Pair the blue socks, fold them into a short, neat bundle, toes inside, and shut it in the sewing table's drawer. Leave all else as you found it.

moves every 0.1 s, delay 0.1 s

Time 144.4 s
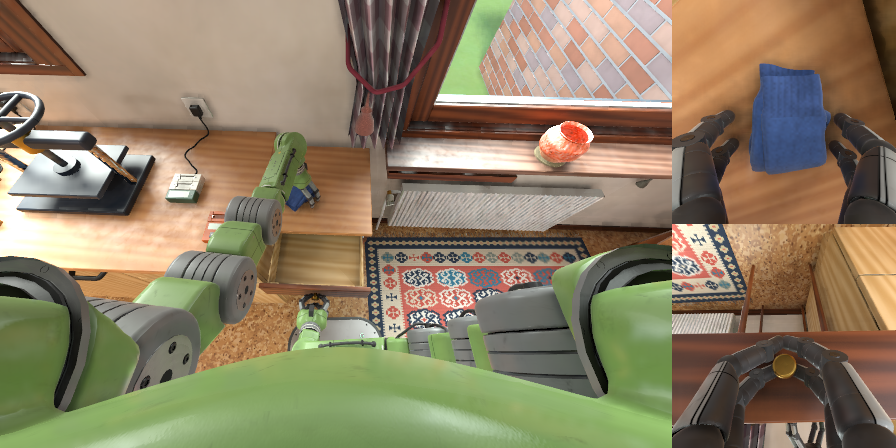C563 R482723284501574567400500502000t518494645i518504646m482513646r482487645e552645245 L467698381500600500418500557110t518563647i518437647m482437647r482563647e459613307

Lt500490500i500508500m500507500r500493500
Lt500488500i500512500m500512500r500489500
Li500512500m500512500r500488500
Lt500495500i500505500m500505500r500489500
Lt500496500i500505500m500505500r500495500
L501501498t500503500i500503500m500502500r500498500
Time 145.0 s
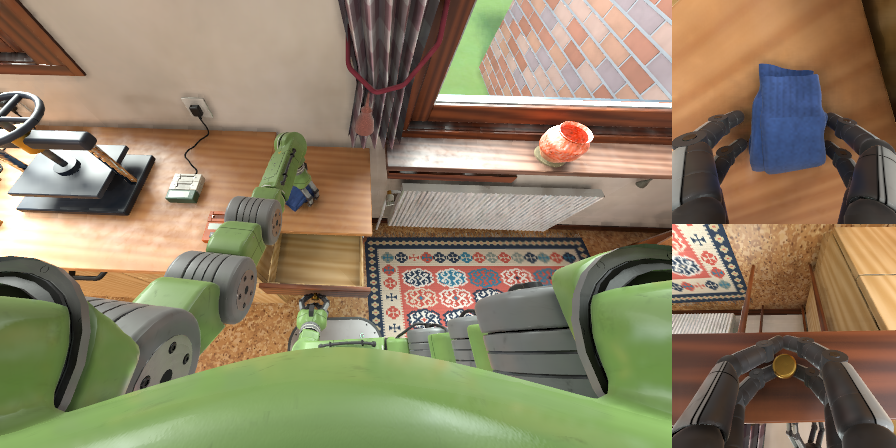C563 R483723284501574567400500502000t518494645i518504646m482513646r482487645e552645245 L467698381500600500418500557087t518550647i518448646m482448647r482552646e459613307

Lt500492501i500525499m500524499r500477499
Lt500475497i500545491m500545491r500455491
Lt500465494i500551484m500552484r500448485
Li500532489m500532489r500468489
Lt500483496i500514497m500515497r500486497
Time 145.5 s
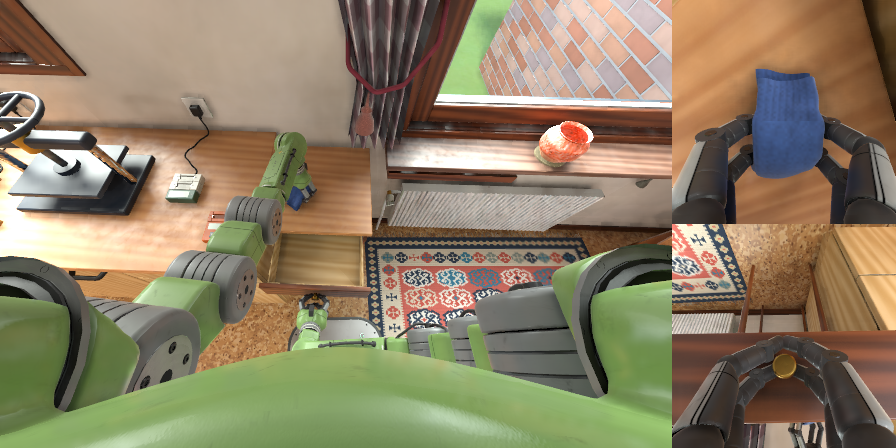C563 R483723284501574567400500502000t518494645i518504646m482513646r482487645e552645245 L467698381500600500418500557024t518528645i518488639m482487640r482513640e459613307

Lt500494500i500501505m500509501r500491501
Lt500500501i500494506m500502502r500498502
Lt500512503i500479507m500486504r500513504
Lt500520503i500469506m500474504r500525504
Lt500518502i500470503m500473503r500526502
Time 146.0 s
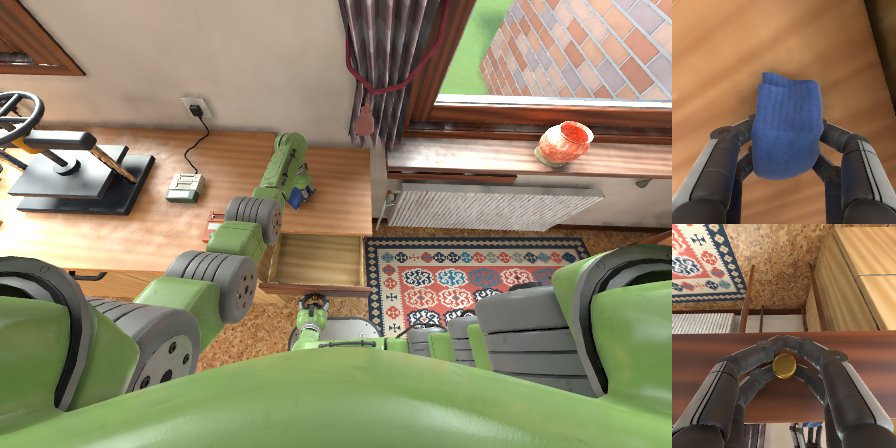C563 R483723284501574567400500502000t518494645i518504646m482513646r482487645e552645245 L468698380500600500418500557016t518521644i518489643m482487644r482515644e459613307

Li500474501m500475501r500517500
Li500480500m500482500r500507500
Li500486500m500487500
Li500491500m500492500
Li500495500m500496500
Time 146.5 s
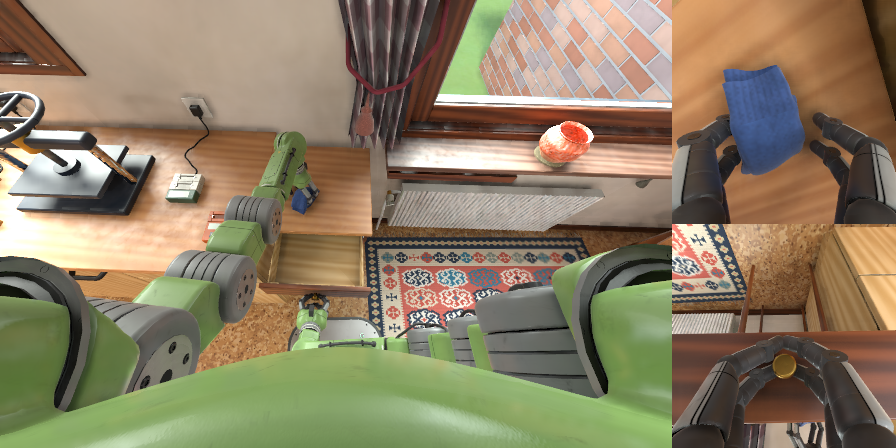C563 R483723284501574567400500502000t518494645i518504646m482513646r482487645e552645245 L468698381500600500418500557068t518539647i518455646m482456646r482539647e459613307

Li500499500m500499500
Li500501501m500502501
Li500503501m500503501
Li500505501m500505501r500499500
Li500506501m500506501
Lt500498500i500502501m500502500r500497500
Lt500492500i500507500m500507500r500493500
L500502498t500488500i500512500m500512500r500488500
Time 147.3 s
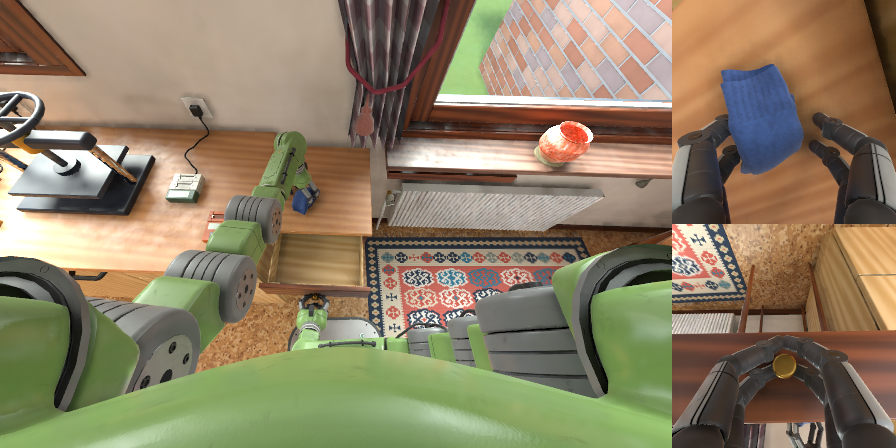C563 R482723284501574567400500502000t518494645i518504646m482513646r482487645e552645245 L468698381501600500418501557066t518538647i518455647m482456647r482538647e459613307

L501502497t500488500m500512500r500488500
L502502496t500495500i500512500m500512500r500494500
L502502496t500496500i500512500m500512500r500494500
L502501496t500499500i500501500m500501500r500498500
L502501496t500495499i500503499m500503499r500493498
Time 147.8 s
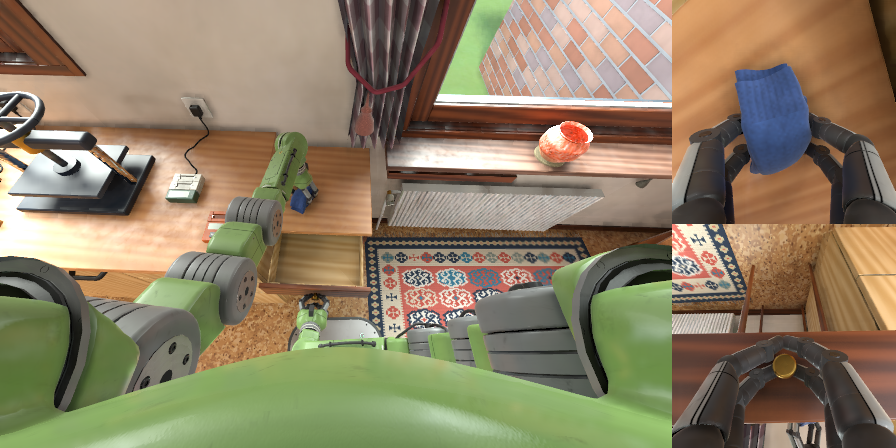C563 R482723284501574567400500502000t518494645i518504646m482513646r482487645e552645245 L469698380501600500418501557038t518525647i518470646m482471647r482525647e459614306

L502501496t500495499i500503499m500503499r500493498
L502501497
Lt500497500
L501500498i500502500m500502500r500498500
Lt500498500m500502500r500498500
Lt500498500i500502500m500503500r500497500
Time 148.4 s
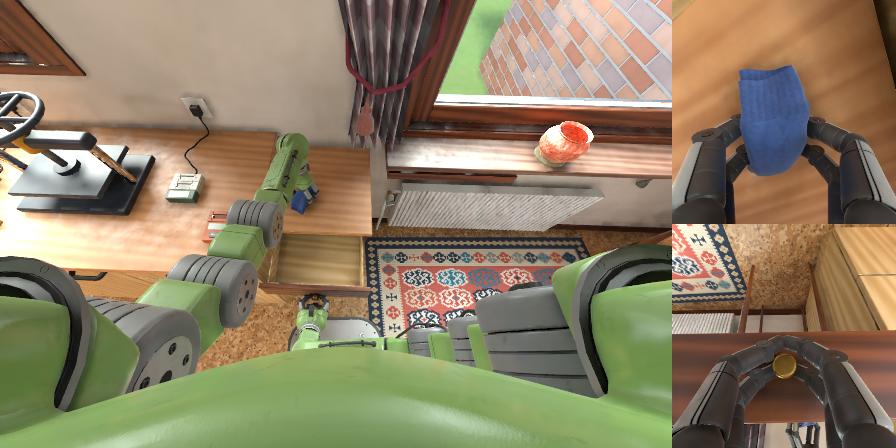C563 R482723284501574567400500502000t518494645i518504646m482513646r482487645e552645245 L470698379500600500418500557030t518519646i518473645m482474645r482519645e459614305

Lm500502500r500498500
Li500501501m500501501r500499501
Lr500500501
Lt500499500r500499500
Lt500497499i500505499m500505499r500495498
Lt500496499
Li500505499m500505499
Li500504500r500497500
Lt500498500m500503500
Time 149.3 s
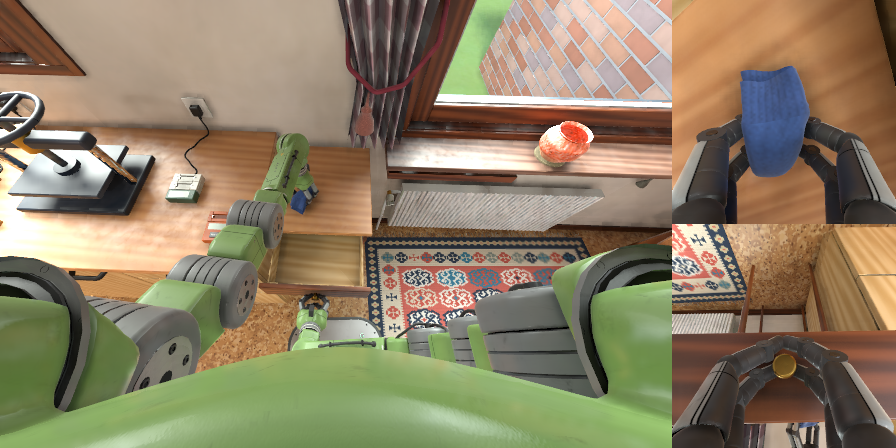C563 R482723284501574567400500502000t518494645i518504646m482513646r482487645e552645245 L470698379500600500418500557018t518513645i518479645m482479645r482513645e460614305

Lm500503500r500497500
Lt500498500i500503500m500503500
Lt500498500m500504500r500497500
Lt500498500i500503500
Lt500498500r500496499
Lt500497499i500503499m500504499
L500499498r500496498
L500498498m500504499r500496499
L500496499t500499500i500502500
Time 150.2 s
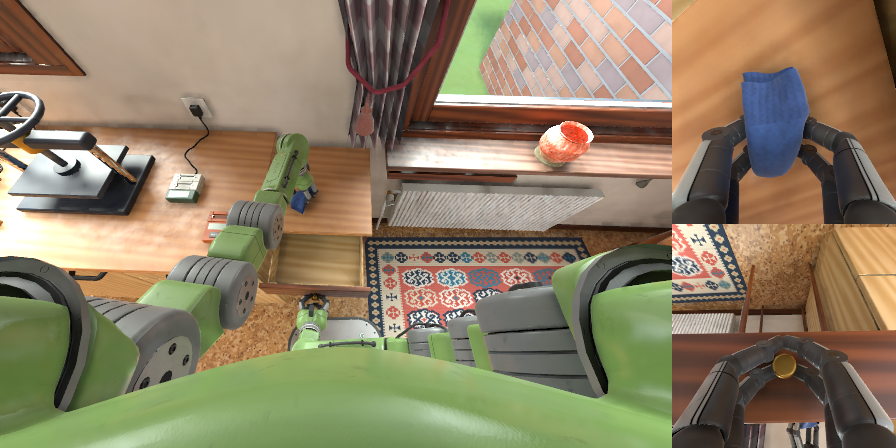C563 R483723284501574567400500502000t518494645i518504646m482513646r482487645e552645245 L470698379500600500418500557011t518509645i518483645m482482645r482511645e460615305

L501493499
L501491498t500499500m500504499
L501491498t500498500i500502500r500496499
L500490498
L500490498i500502500
